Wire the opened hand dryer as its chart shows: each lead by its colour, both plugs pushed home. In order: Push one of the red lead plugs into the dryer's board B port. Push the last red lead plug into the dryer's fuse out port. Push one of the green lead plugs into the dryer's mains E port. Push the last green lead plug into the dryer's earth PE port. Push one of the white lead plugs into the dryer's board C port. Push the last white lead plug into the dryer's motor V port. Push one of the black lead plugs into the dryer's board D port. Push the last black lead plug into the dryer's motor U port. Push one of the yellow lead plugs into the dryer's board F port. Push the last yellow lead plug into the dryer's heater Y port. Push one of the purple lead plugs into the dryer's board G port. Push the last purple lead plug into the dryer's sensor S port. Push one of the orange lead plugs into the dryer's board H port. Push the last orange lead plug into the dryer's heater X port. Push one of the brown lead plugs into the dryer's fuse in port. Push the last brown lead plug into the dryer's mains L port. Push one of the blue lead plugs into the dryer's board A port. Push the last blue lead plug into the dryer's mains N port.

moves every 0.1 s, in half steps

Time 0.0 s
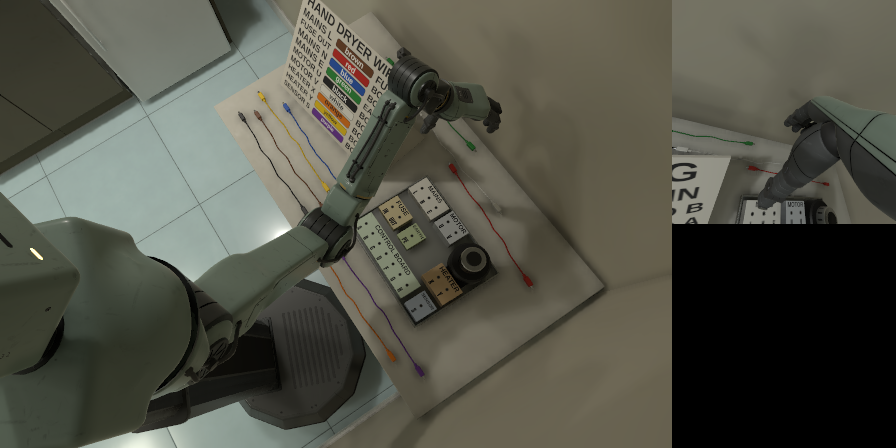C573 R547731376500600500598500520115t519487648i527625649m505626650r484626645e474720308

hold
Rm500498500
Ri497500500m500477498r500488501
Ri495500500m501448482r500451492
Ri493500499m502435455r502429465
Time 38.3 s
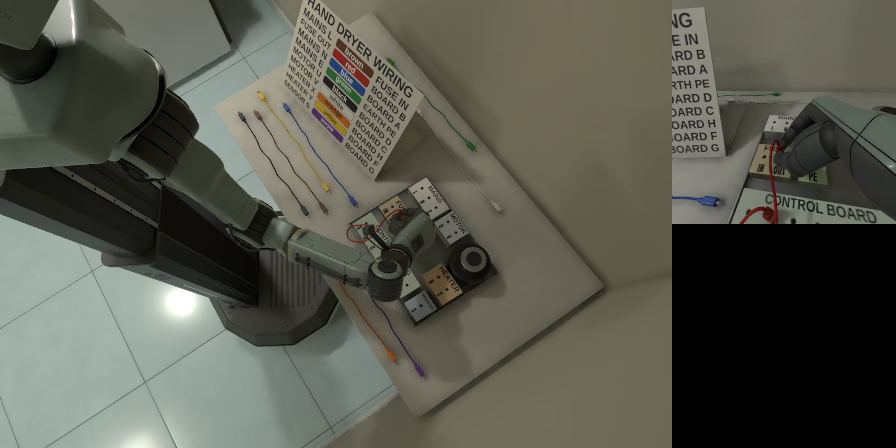C573 R518776335476579557592500539000t520545648i522569650m508554576r486552568e430748325

R498512501
R498514501
R498516501
R497516502
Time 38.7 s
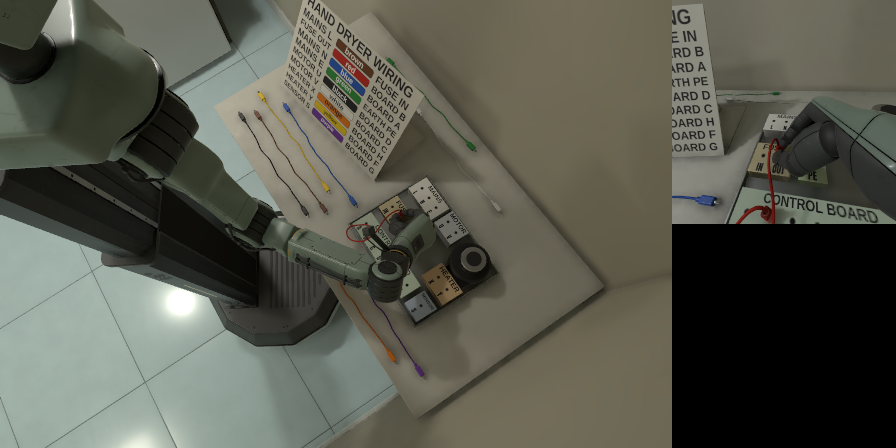C573 R518778335476579557592500539000t522544648i522569650m508554576r486552568e430747325

R497518502
R497518502
R500500500500500500500
R499500503498500501500t501531486
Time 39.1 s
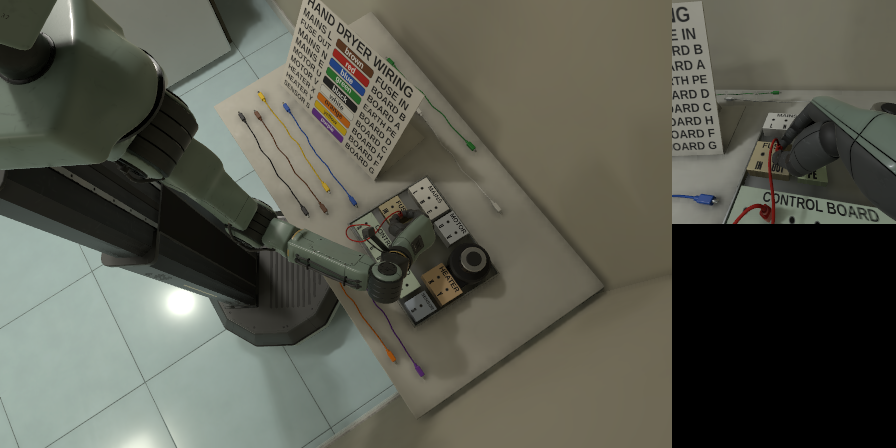C573 R518779335476579557592500539000t522545648i522569650m508554576r486552568e430748325

hold
hold
R498502501
hold
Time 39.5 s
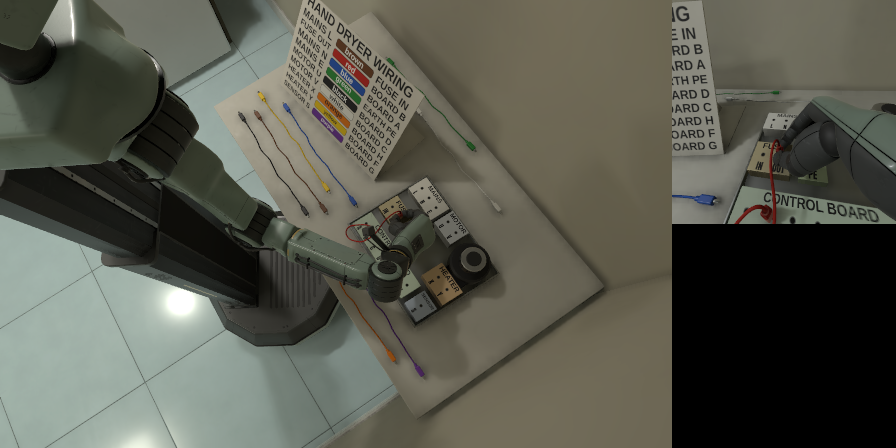C573 R518778335476579556592500539000t520544648i522569650m508554576r486552568e429748325

R500500500
Rt505531486
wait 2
Rt504529488i505471487
Rt502513495i502487495
Rt500499500i500501500
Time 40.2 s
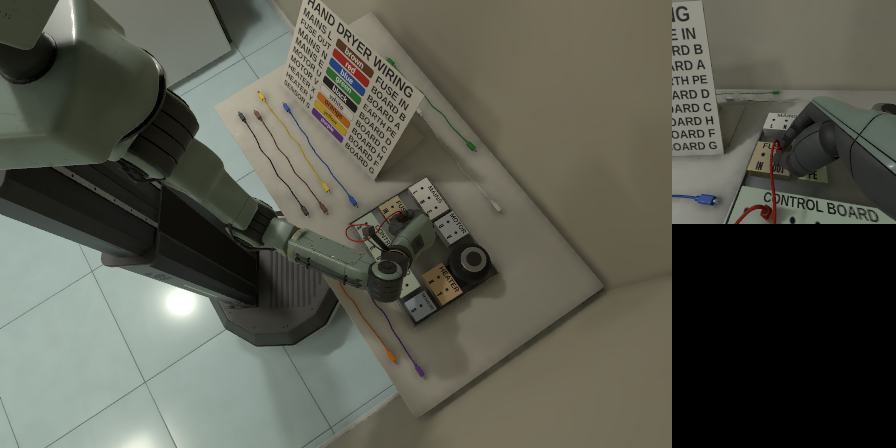C573 R518778335476579556592500539000t520544648i522569650m508554576r486552568e429748325

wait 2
Rt500499500i500500499
Rt500499500i500501500
Rt500494500i499505500m500499502r500499502
Rt500493500i499506500m500501505r500498506
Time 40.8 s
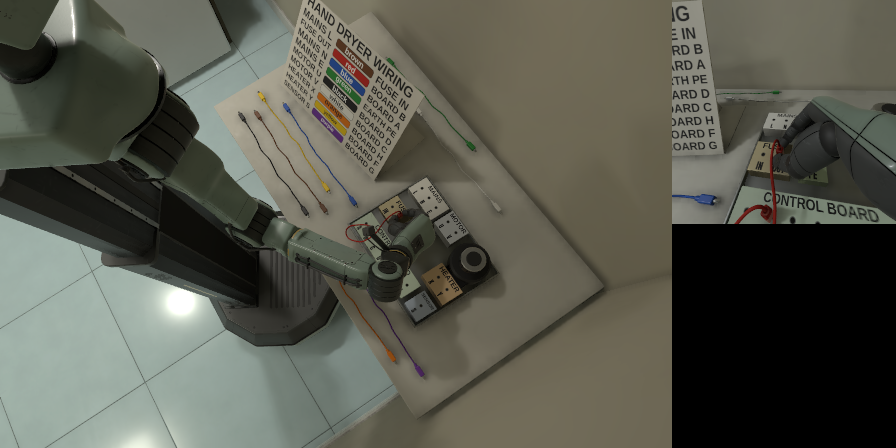C573 R518778335476579556592500539003t520541648i522572650m508554576r486552568e429748325

Rt500495500m500500506
Ri500501500m500497506r500499506
R502488496i500499500m500497506r500499506
R504470488t500501500m499500506r500498505
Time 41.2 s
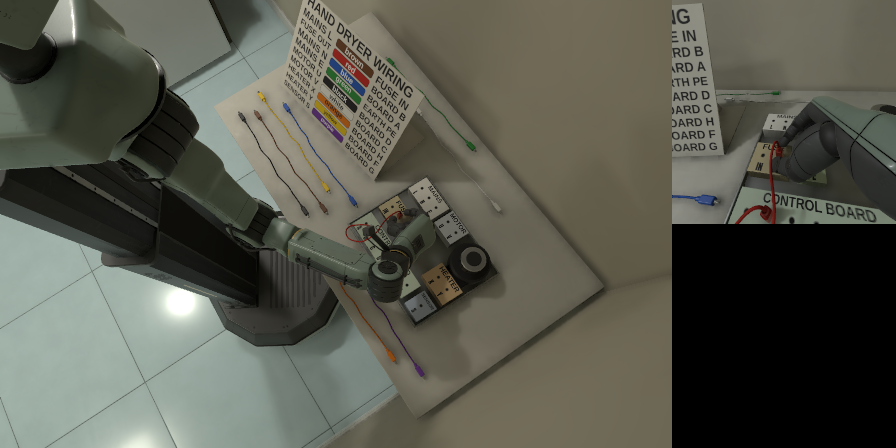C573 R518777334476579556592500539009t520536648i521576650m508551585r486549577e430748325

R512450481494496499500r500499504
R520438479487490494500m500500503
R530430479473484486500m500500502r500500501
R538428486461480479500t500498500i499502500
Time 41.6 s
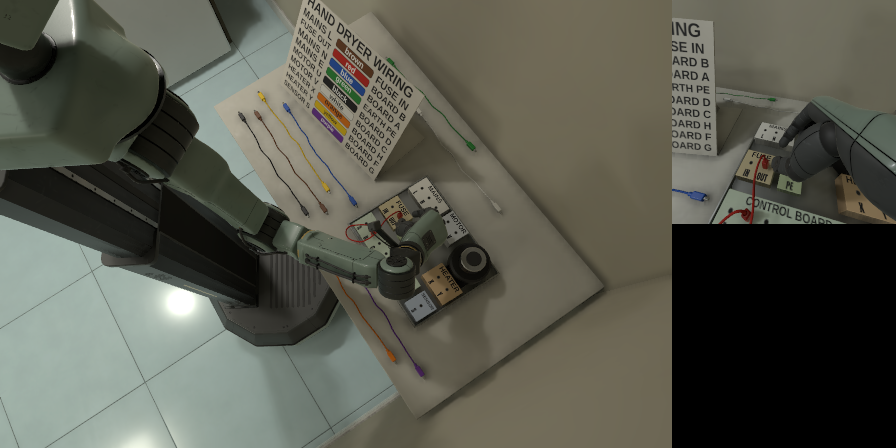C573 R524763329478588541588500547008t520537648i521576650m508552589r486549580e437746322

R546430502455476473500t500496500i499504500
R549434519453474470500t500496500
R551454541455472469500
R555480563458472470500
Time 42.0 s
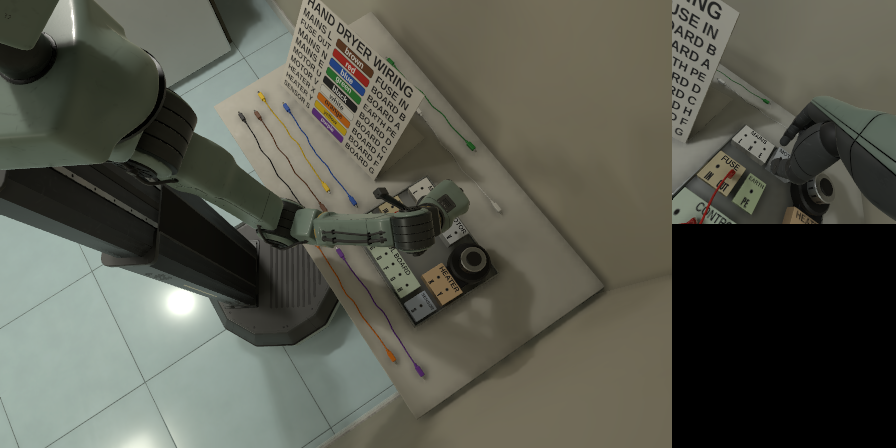C573 R536752334495600505577501564014t520533648i520579650m508552589r486549580e448743323

R552504581462472469500
R547516591467472466500
R538532592472472466500
R531548584474470465500
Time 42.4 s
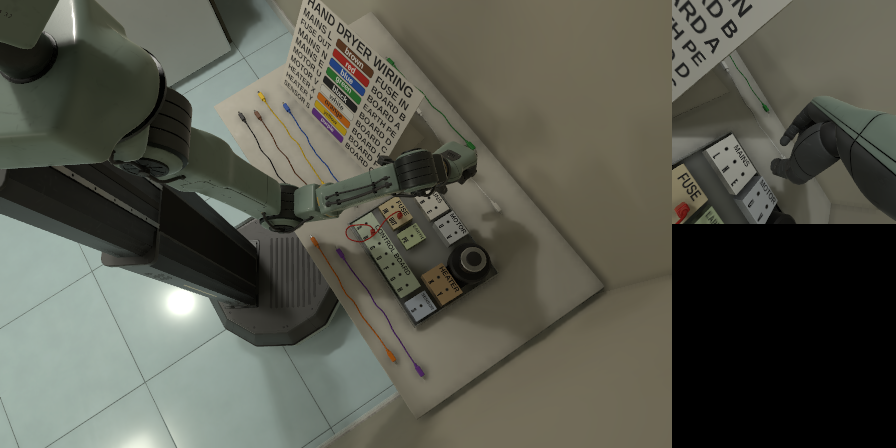C573 R546755350517597483564502577014t520533648i520579650m508552589r486549580e448744332

R530558580476468465500
R534558578481466465500
R543556577485462467500
R552552574489458471500
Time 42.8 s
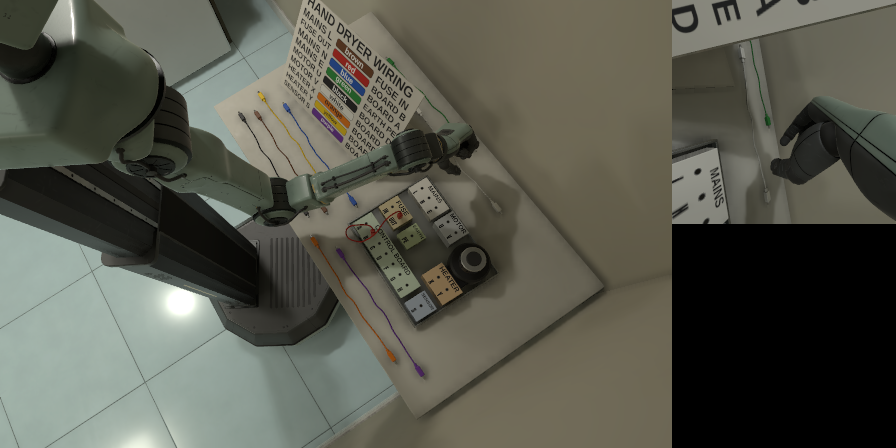C573 R555766367545586476542503591014t520533648i520579650m508552589r486549580e442745336

R550546570496460474500
R540540569500464477500
R526536569501468478500
R515532563502474480500
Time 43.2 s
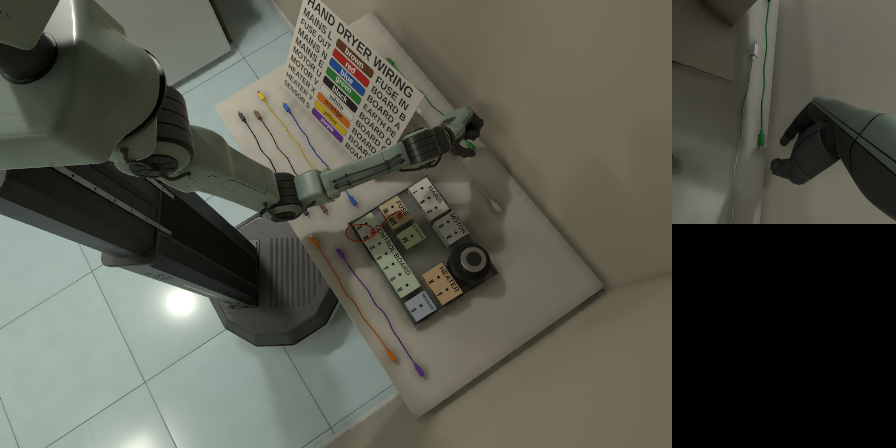C573 R565775383564576488516502599014t520533648i520579650m508552589r486549580e446744339

R506532548502480485500
R500536531502488492500
R498528515502494496500
R499512506
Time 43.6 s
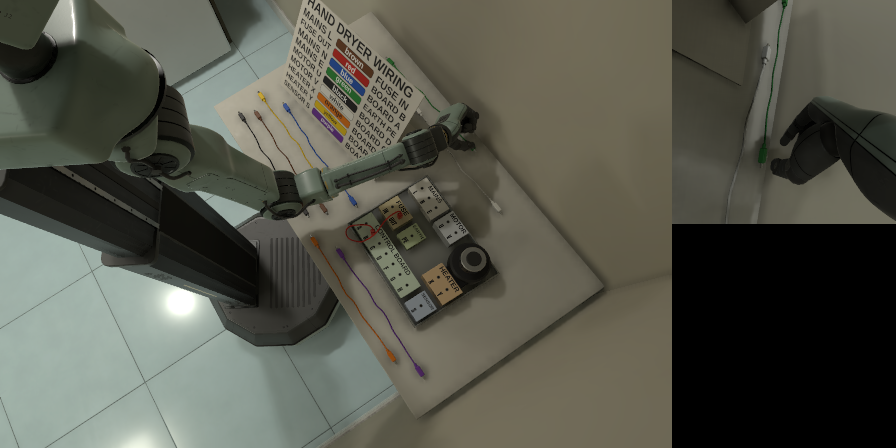C573 R566781391571570495506501600014t520533648i520579650m508552589r486549580e445744340

hold
R499502498
hold
hold
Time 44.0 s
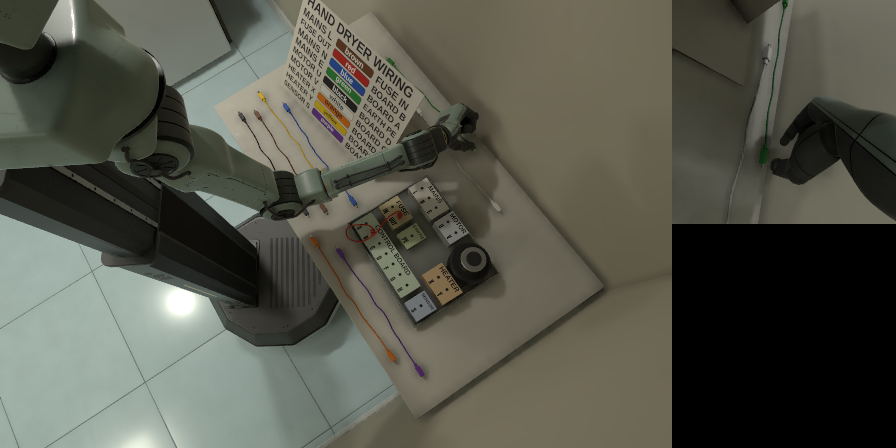C573 R566781391571570495506500600014t520533648i520579650m508552589r486549580e445744340

R498508497
R496516493
R497522495
R499524498
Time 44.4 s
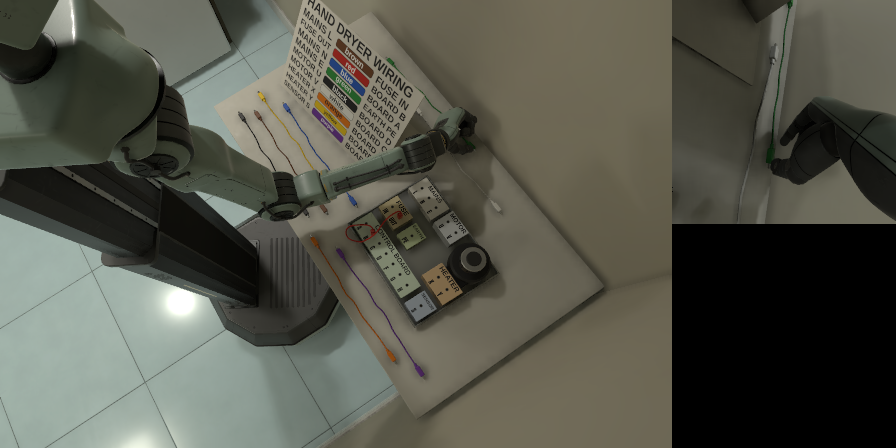C573 R566785390571570496506500600014t520533648i520579650m508552589r486549580e445744339

R499522498
R500516500
R500510500
Rt500501500i500499500
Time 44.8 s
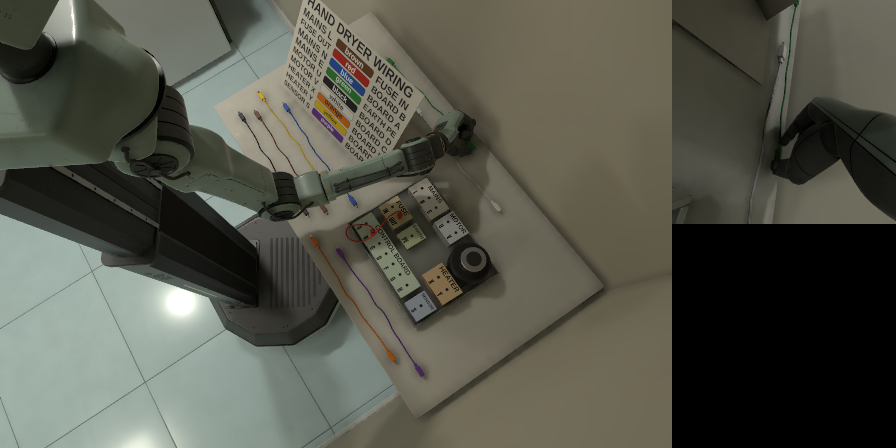C573 R566788390571570496506500600014t520533648i520579650m508552589r486549580e444744339

R506502501t500503500i500497500r500500499
R511504503t500508498i501492498m500500497r500500497
R514504501t501517495i502484495m500500496r500500496
R514504501t502525492i504476491
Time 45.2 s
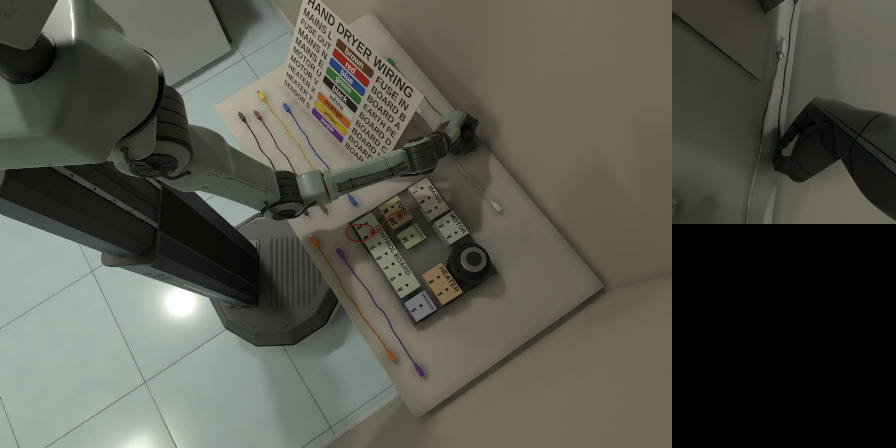C573 R567788391571570496506500600004t520540647i521573648m508552587r486549577e446744340

R510502501t503527490i505473489m500500496r500500497
Rt503523491i504477490m500500496r500500497
Rt503523491i504477491m500500496r500500497
Rt503524490i504476490m500500496r500501497
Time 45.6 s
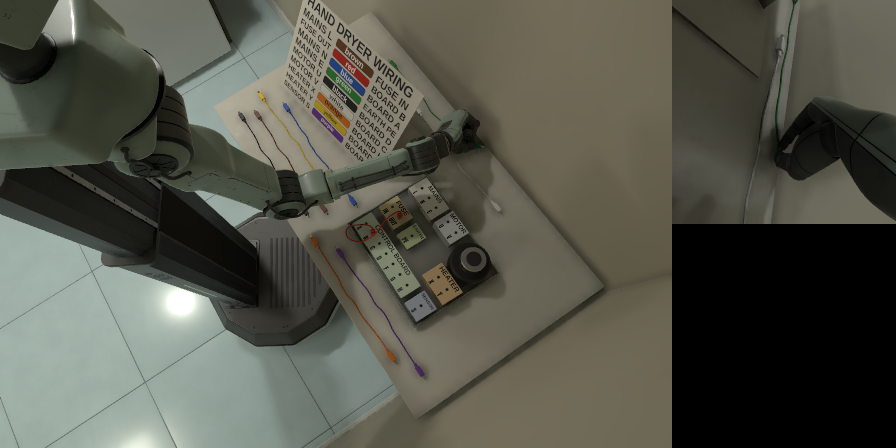C573 R569788391571570496506500600000t519545646i522568647m508553582r486549573e447743340

Rt504525490m500500496r500501497
Rt504526490i504475489r500501497
Ri502474488m500500497r500501497
hold
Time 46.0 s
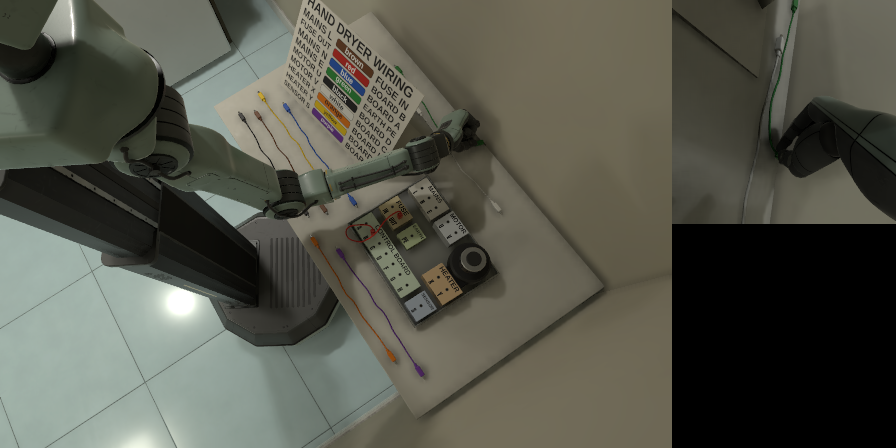C573 R568788391571570496506500600000t515551645i523561646m508553578r486550569e447743340

Rt507521491m500501498r500501498
hold
R502504496
R506504491500502500500
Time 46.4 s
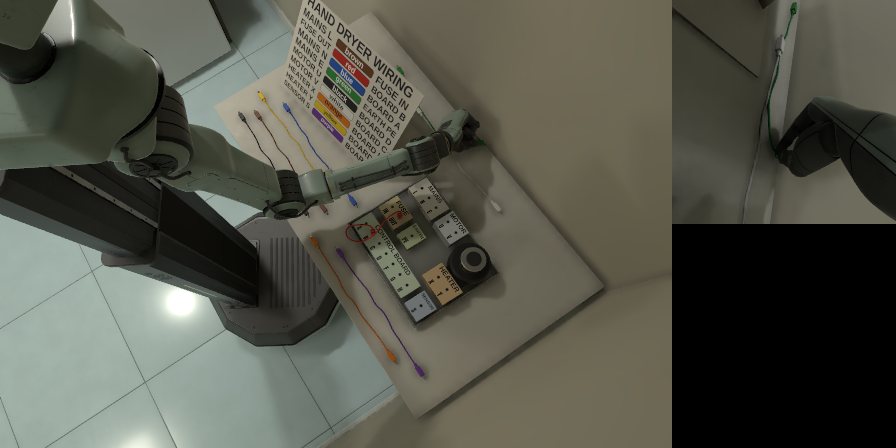C573 R569788391571570496506500600000t515551645i523561646m508554576r486551568e447743340

R514504480500506500500
R521504466500514500500
R526502451500522500500
R529502440498530501500
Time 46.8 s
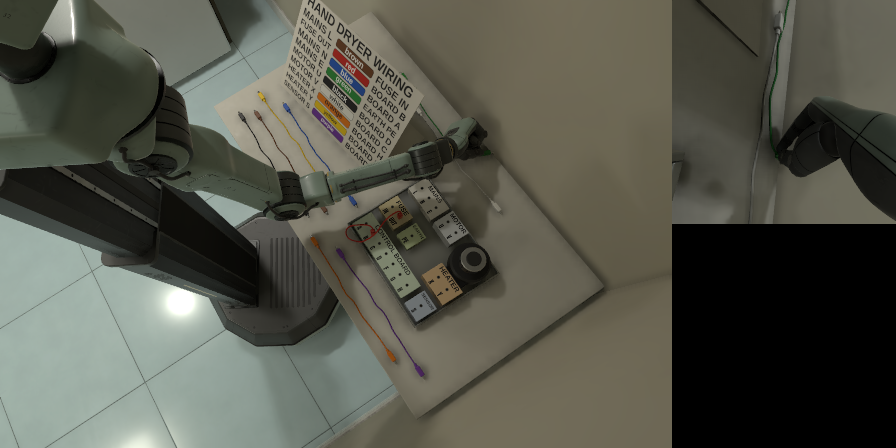C573 R572788384571570489516500599000t514551645i523561646m508554576r486551568e448743339

R533502435498536501500
R536504436500540500500
R534506441500542500500
R530506449498538501500
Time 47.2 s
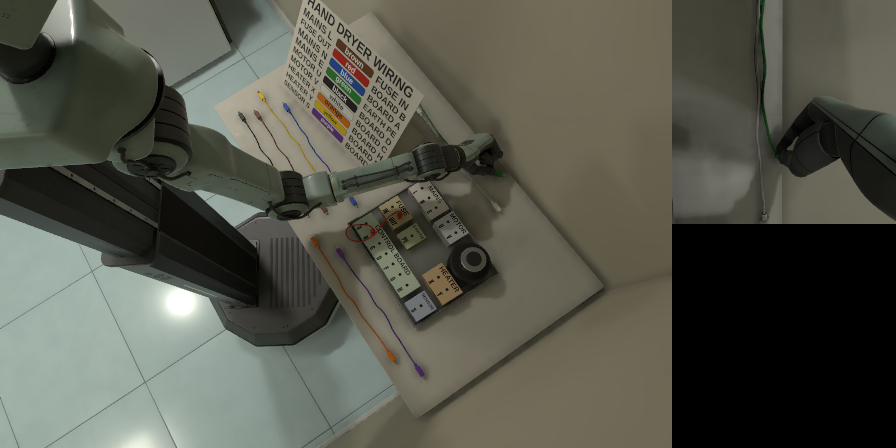C573 R580788369563570467546500589000t514551645i523561646m508554576r486551568e450743339

R524506459497530499500
R517506471499522498500
R508502483500512500500
R504494491
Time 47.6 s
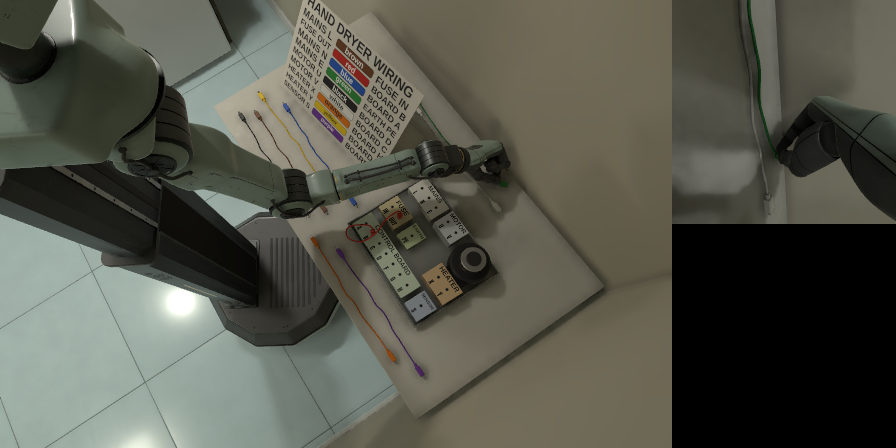C573 R582788363558570459557500582000t514551645i523561646m508554576r486551568e452742340

R501484494t508519492i504482491
R502472499t506508497i501493497m500501504r500499504
R500468500t505493502i498509503m500497507r500499506
R500468500t504486503i497515504m500499512r500496509
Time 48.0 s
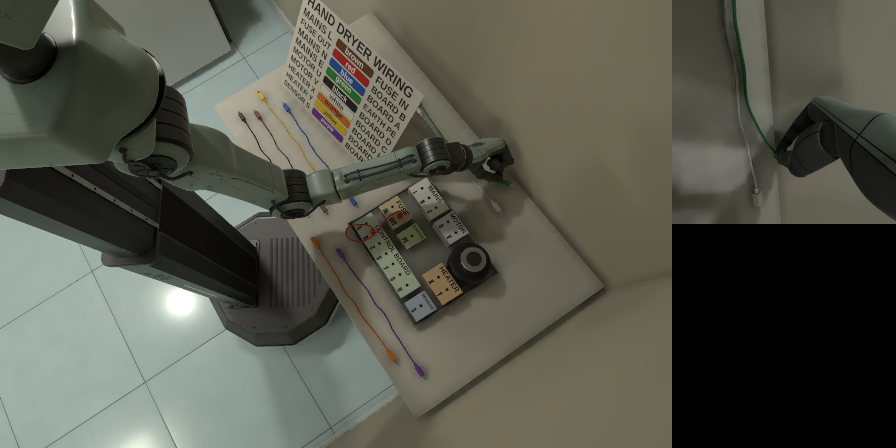C573 R583783363558570459557500582000t517550646i523561646m508553580r486550571e452742340

R499478498500502500500t503485503i498516504r500498508
Rt501491502i499509502r500499506
Rm500500502r500501503
hold
hold
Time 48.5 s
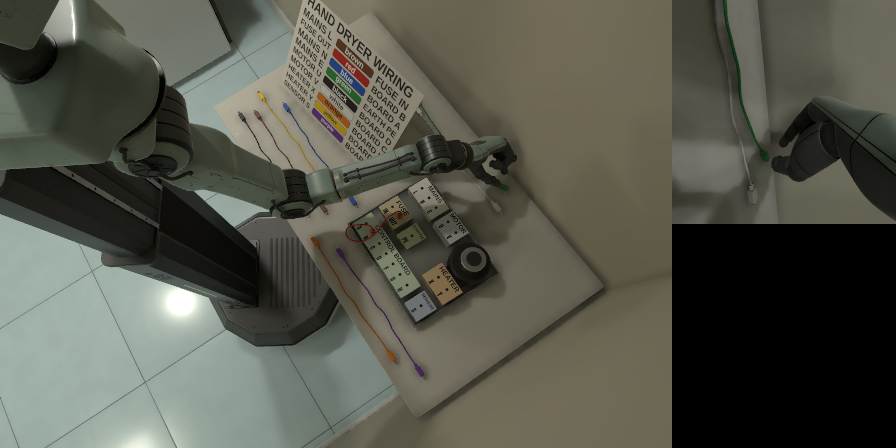C573 R582780363558570459558500581009t520536649i521576651m508552589r486548580e452742340

R500486500
R496478498497500499500
R490500492492500498500
R489528486489502497500
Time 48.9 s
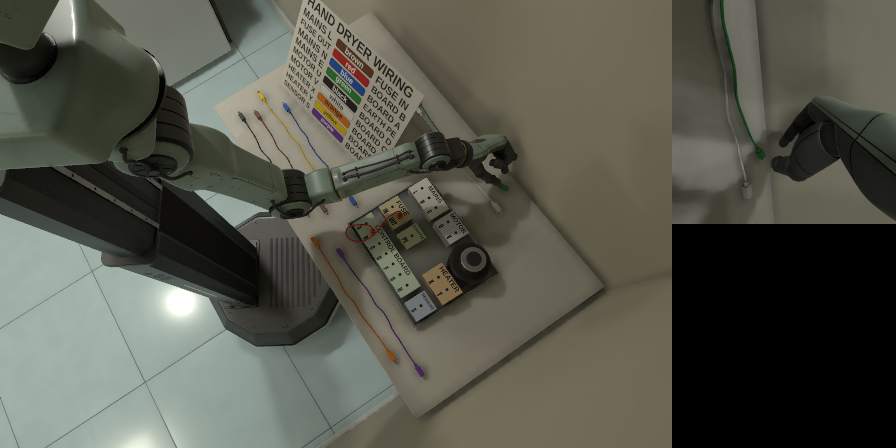C573 R582778362558569457558502581009t520536649i521576651m508552589r486548580e451742340

R503524486490506492500
R518508491494506487500
R518502496498504489500
R512506497501502494500
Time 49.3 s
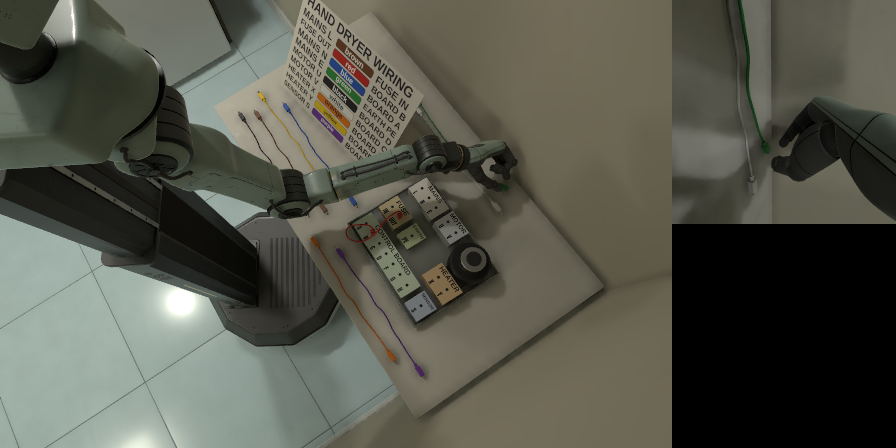C573 R584781359561563451561502579009t520536649i521576651m508552589r486548580e450742340

hold
hold
hold
R501518502
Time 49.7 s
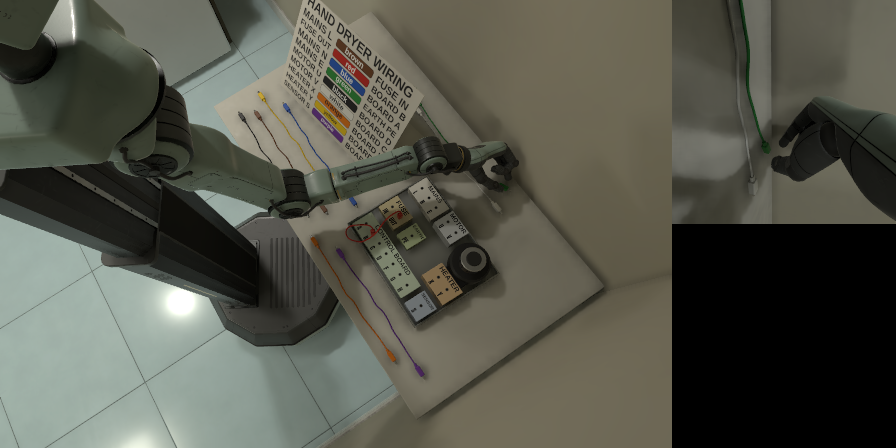C573 R585782359562562452562500579009t520536649i521576651m508552589r486548580e451742340

R502534503499500498500
R502532503
R501522502t500503500i500497500
R500512500t500506500i501494500
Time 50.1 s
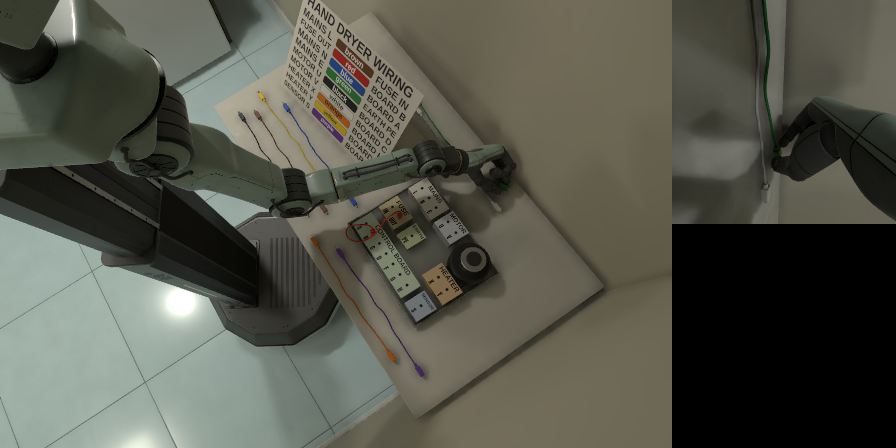C573 R585788360562562451562500579008t520537649i521576651m508552589r486548580e451742340

Ri501493500
Rt500505500i501492500
Rt500505500i501492499
Rt500502500i501492499
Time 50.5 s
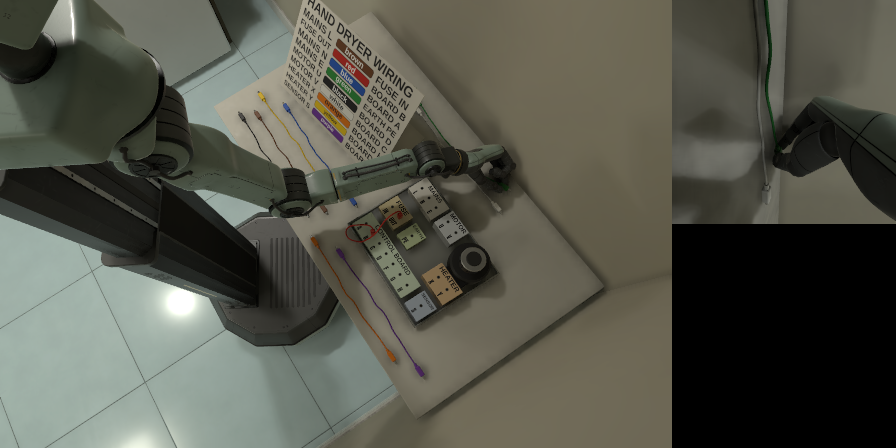C573 R585788360562561451561500579000t520542649i521571652m508552589r486548580e451742340

Rt501512496i503485495m500500499r500500499
Rt503524490i505473488m500500496r500500496
Rt504534484i507465482
R499506498t504532485m500500496r500500496
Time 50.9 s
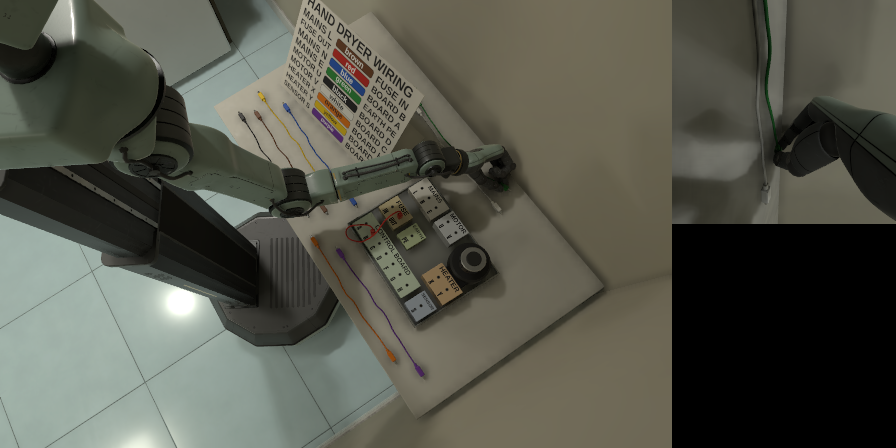C573 R585788360563561452561500579000t519545648i522569651m508552586r486548577e451742340

Rt504532486i506464483m500500496r500500497
Ri507465483m500500496r500500497
Rt506531486m500500496r500501497
Rt506532486m500500496r500501497
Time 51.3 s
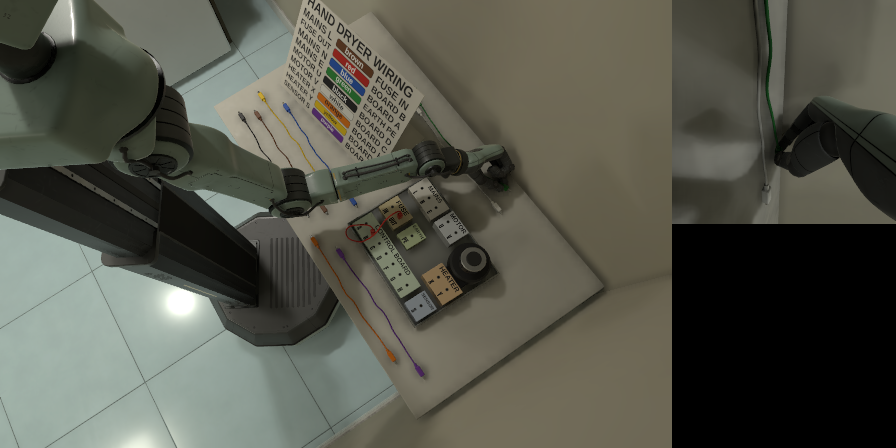C573 R585788360562561452561500579000t518545648i521569651m508552581r486549573e451742340

hold
R499502498m500500497r500501497
R499484498501500502500
R500462496503502501500m500501497r500501497
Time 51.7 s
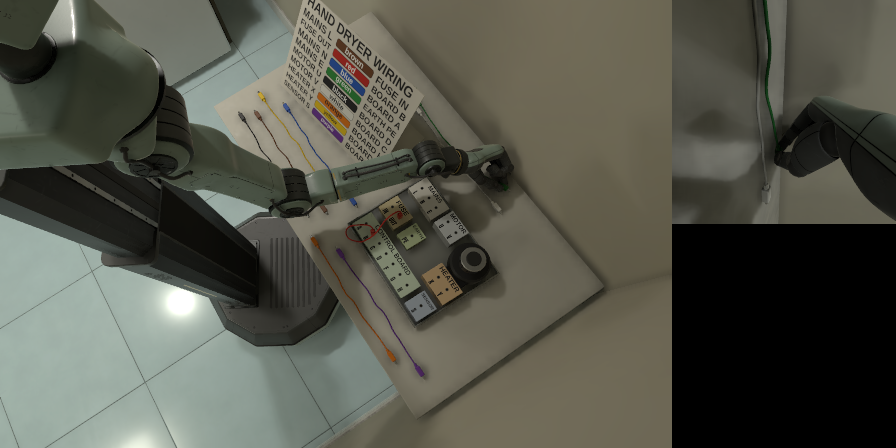C573 R585787360562562452561500579000t518545648i521569651m508553578r486550569e451742340

R498442489513506499500t506529488i506468485r500501498
R494434483526512496500t505522491i505474489m500501498r500501498
R493424481535518495500t504516495i503481493m500501498r500502498
R495416480538522493500t505519493i504477491m500501499r500501499
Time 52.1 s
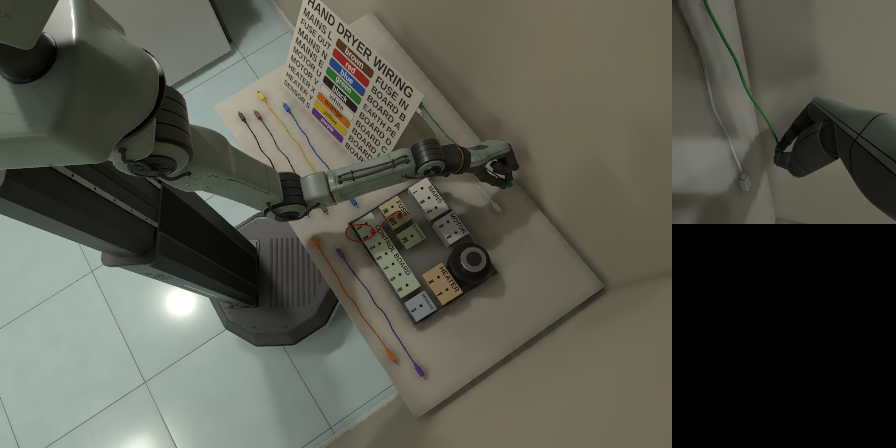C573 R584773357560568458568485572000t519544648i521569651m508554575r486551567e448743338

R501406483537522491500t505523491i505474489
R504400483533522489500t505527489i505471487m500500501r500500501
R507396481529522489500t505530487i506468485
R512398478527522490500t506532486i507465483
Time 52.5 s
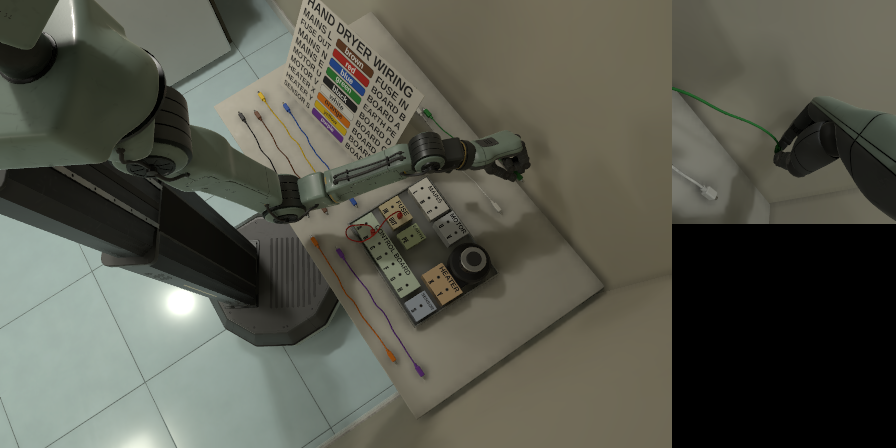C573 R584755354559573466575465556000t519544648i522569651m508554575r486552567e448743337

R517398473529522489500
R519402470529522489500t506529488i505468485
R514416470528520492500t505523492i504475490m500500499r500500499
R510426470525518494500t505517495i503481493
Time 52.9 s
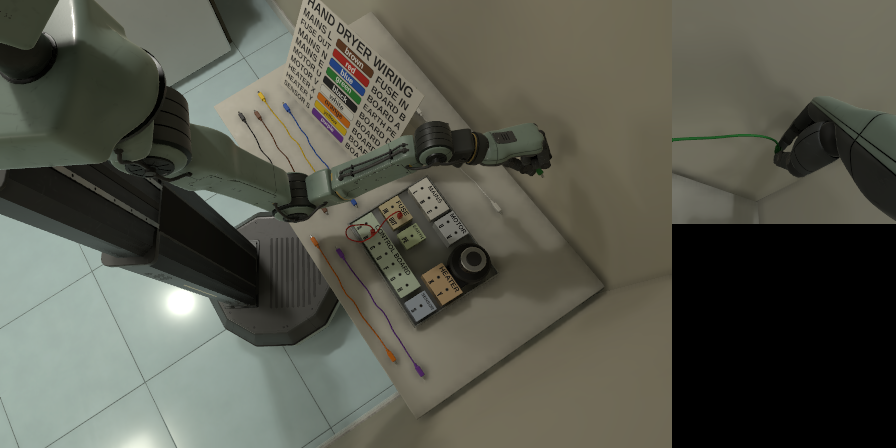C573 R588731348560576474580448531000t519544648i524568651m508554576r486552567e455741337

R508440474520516495500t504515495i501483493
R507448477519514493500i498482493
R511450479519514493500t505516495i502483494m500500501r500500501
R514448480520514495500
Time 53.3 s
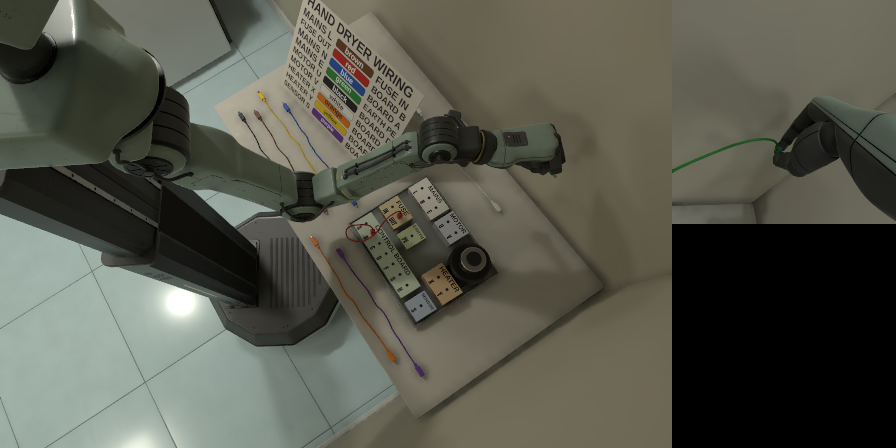C573 R589718343561577480580441513000t520543649i522569651m508554575r486552566e460739337

R516442476522516494500
R518438468526522493500
R524440455536530494500
R531448439543536497500t503518494i502481493
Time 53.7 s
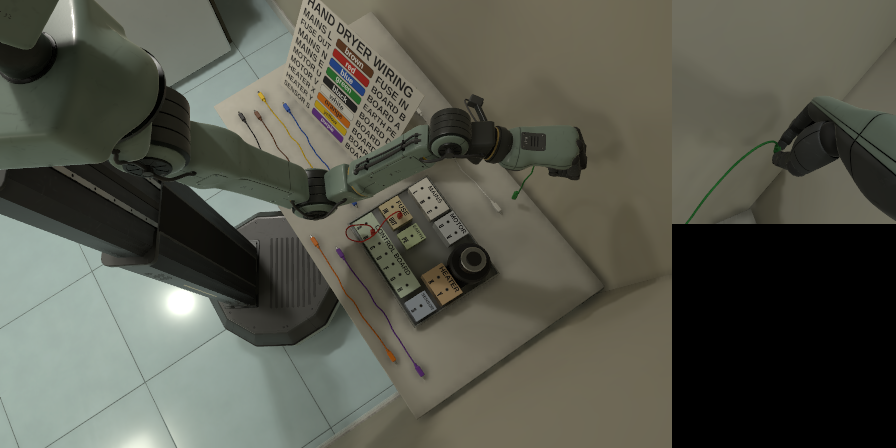C573 R593707337561578486577437491000t521543649i523569651m508554576r486552567e469734336

R533472424545540501500
R532498415543542502500t503521492i502478491
R530516411539542502500t504524490i503474489
R528524412534540502500t504528488i504472487
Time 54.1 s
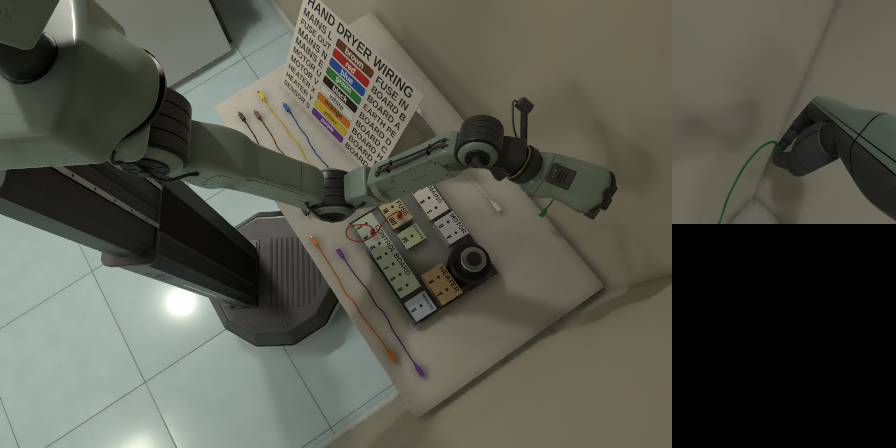C573 R601704318558581495566450444000t521544649i521568651m508554576r486552567e479727333

R527522413531540500500t505530487i506469486
R524518413527540498500t506533485i507466483
R519518413524538497500
R516522415523534495500
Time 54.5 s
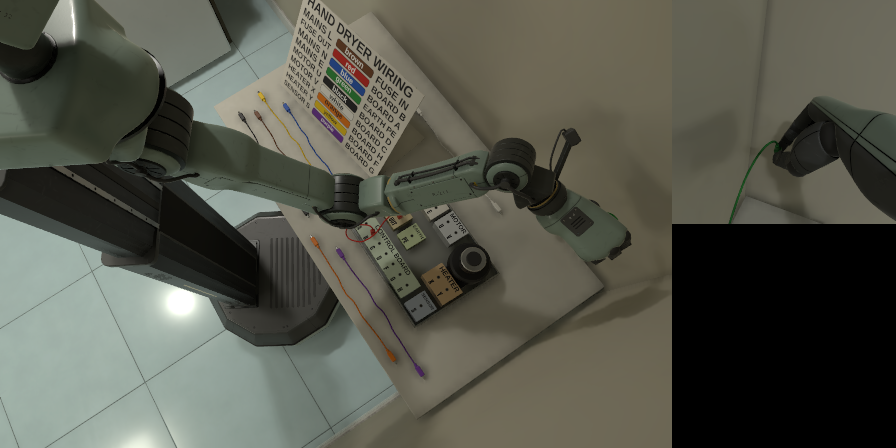C573 R606708299558581497545465418000t521544648i522568651m508554576r486552567e485722327

R503540425523526500500t505533485
R488560442522514505500
R474566469515498509500t505530487i506469485
R465564496508484514500t504527489i505472487
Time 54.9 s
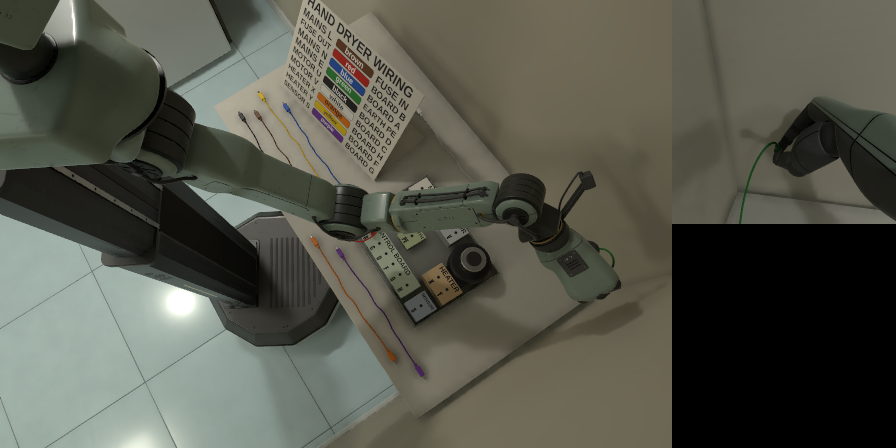C573 R604719286555583504536480409000t521544648i522568651m508554576r486552567e484722321

R456562513503476517500t505528488i506471487
R452562520503472517500t504522492i504477491m500500499r500500499
R448562527503466517500t503517494i502481493
R447560535503458517500t503520492i503478491
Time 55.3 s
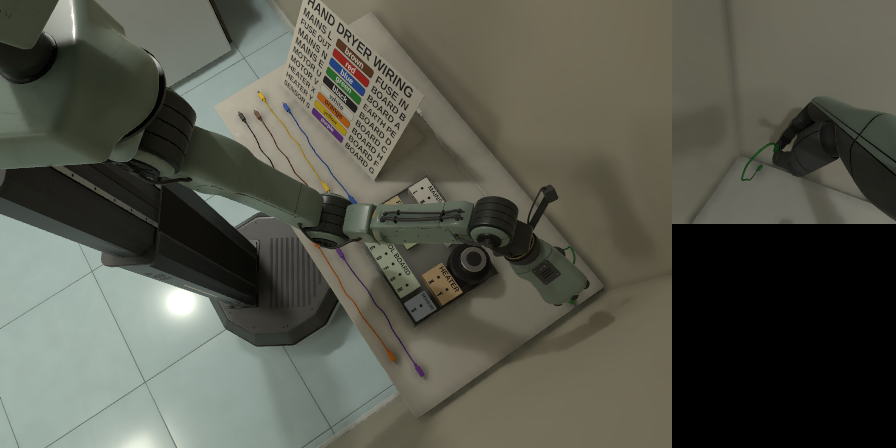C573 R593733291542589516557488418000t521544648i525569651m508554575r486552567e475729319

R445560543505452516500t504523491i501474489
R446560550508448516500t504527489i505471487m500500501r500500501
R451556558511444514500t505530487i506469485
R456552562516440511500t505533485i507466483
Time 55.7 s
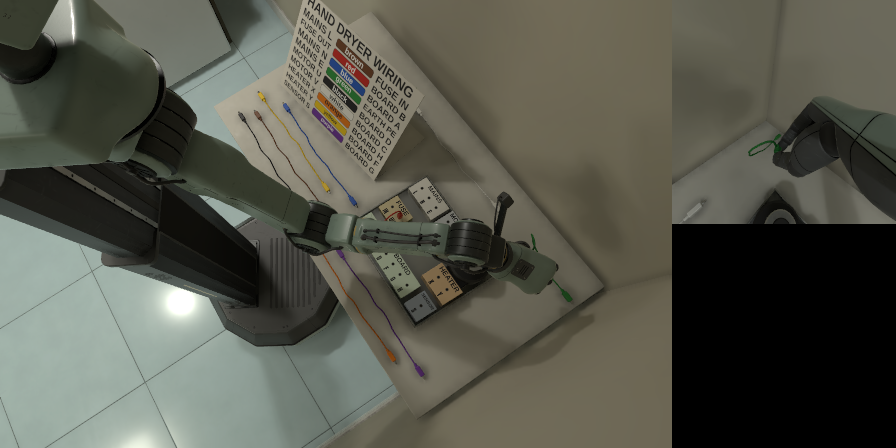C573 R581747303522592533584499446000t521544648i522568651m508554575r486552567e467734317

R456546562517438508500
R453540562517440508500
R449534562516442507500
R444530565515442505500
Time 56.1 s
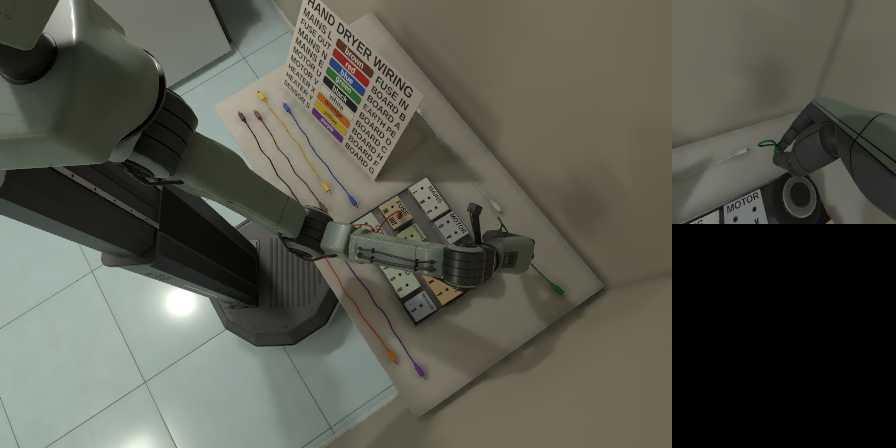C573 R570756317498588548599508488000t521544648i522568651m508554576r486552567e464735315

R442528566514444503500
R443528563514444501500
R442528559514446501500
R441524553513448499500
